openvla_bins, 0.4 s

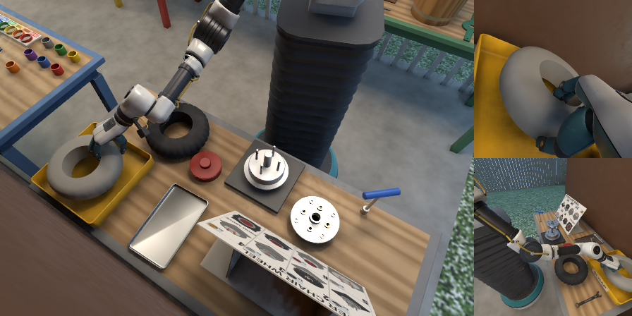R -409 -14 956, -21 60 77, -87 25 -43, 50, tips 16 13 124, 24 79 126, 6 79 125, -10 43 56, -22 42 51. Base. Camera 887, -1 -51 -86

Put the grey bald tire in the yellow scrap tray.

128 139 146 128 128 128 94 128 128 128 128 128 128 128 128 128 128 128 128 128 128 128 128 128 128
